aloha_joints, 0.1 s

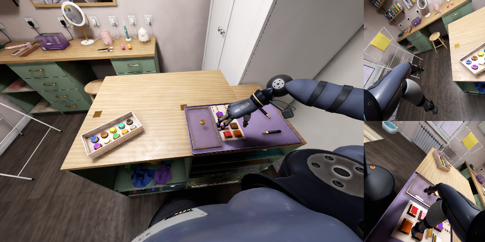R joints 68 100 -80 121 122 -59 -66, 338 -359 86, 0 0 -100, 28 96 0, 96, tips 15 -12 123, 23 105 125, 6 106 125, -10 40 66, -21 40 59. L joints 85 96 -47 126 87 -94 44, 381 421 309, 0 0 -100, -97 -26 0, 96, tips 15 12 123, 21 -106 124, 4 -106 125, -13 -107 122, -28 -104 102. Torso joints 687. Camera 120 -28 532, 58 -23 -78, -37 -93 0
[1.487, 1.667, -0.818, 2.199, 1.511, -1.648, 0.763, 1.00, 0.015, 0.012, 0.123, 0.021, -0.106, 0.124, 0.004, -0.106, 0.125, -0.013, -0.107, 0.122, -0.028, -0.104, 0.102, 1.190, 1.754, -1.398, 2.107, 2.126, -1.025, -1.155, 1.00, 0.015, -0.012, 0.123, 0.023, 0.105, 0.125, 0.006, 0.106, 0.125, -0.010, 0.040, 0.066, -0.021, 0.040, 0.059, 0.687]

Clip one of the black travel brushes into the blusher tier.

[1.488, 1.666, -0.816, 2.197, 1.512, -1.650, 0.763, 1.00, 0.015, 0.012, 0.123, 0.021, -0.106, 0.124, 0.004, -0.106, 0.125, -0.013, -0.107, 0.122, -0.028, -0.104, 0.102, 1.217, 1.757, -1.400, 2.108, 2.129, -1.047, -1.143, 1.00, 0.015, -0.012, 0.123, 0.024, 0.106, 0.124, 0.006, 0.105, 0.125, -0.010, 0.040, 0.066, -0.021, 0.040, 0.059, 0.686]
